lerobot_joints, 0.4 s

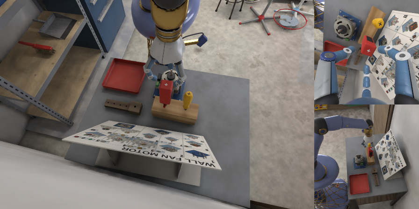R joints -18 27 2 92 -2 59 26, 532 159 268, 5 0 -100, 99 -9 5, 62, tips 0 -39 146, 34 19 147, -34 19 146. Torso joints 594. Base. Camera 830 219 688, -41 -14 -90, -23 97 -5
{"j1.pos": -17.9, "j2.pos": 26.6, "j3.pos": 1.8, "j4.pos": 91.6, "j5.pos": -2.4, "j6.pos": 59.0, "j7.pos": 26.0, "grip.pos": 44, "thumb_x.pos": 0.0, "thumb_y.pos": -38.8, "thumb_z.pos": 146.5, "index_x.pos": 34.1, "index_y.pos": 19.3, "index_z.pos": 146.8, "middle_x.pos": -33.7, "middle_y.pos": 19.4, "middle_z.pos": 146.3, "t1.pos": 594.0, "forward.pos": 0.0, "left.pos": 0.0, "turn_left.pos": 0.0}

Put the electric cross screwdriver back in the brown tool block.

{"j1.pos": -17.9, "j2.pos": 26.2, "j3.pos": 1.8, "j4.pos": 90.7, "j5.pos": -2.4, "j6.pos": 60.4, "j7.pos": 26.0, "grip.pos": 44, "thumb_x.pos": 0.0, "thumb_y.pos": -38.8, "thumb_z.pos": 146.5, "index_x.pos": 34.0, "index_y.pos": 19.2, "index_z.pos": 146.8, "middle_x.pos": -34.0, "middle_y.pos": 19.8, "middle_z.pos": 146.2, "t1.pos": 594.0, "forward.pos": 0.0, "left.pos": 0.0, "turn_left.pos": 0.0}
